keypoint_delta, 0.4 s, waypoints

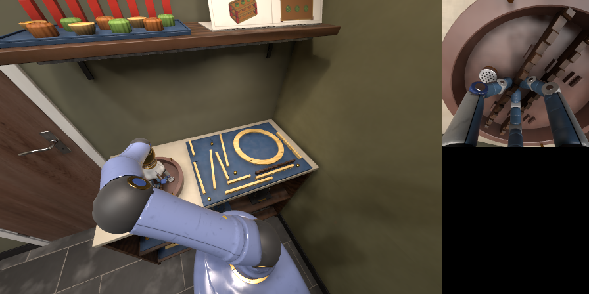R -299 653 376, 0 100 1, -97 0 -26, 12, tips 0 -15 146, 12 7 145, -11 7 145. Base. Camera 1531, 0 73 69, 100 0 0

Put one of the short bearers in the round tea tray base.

R502497498486501501509500507t500505498i500497500m499497500 B500500500
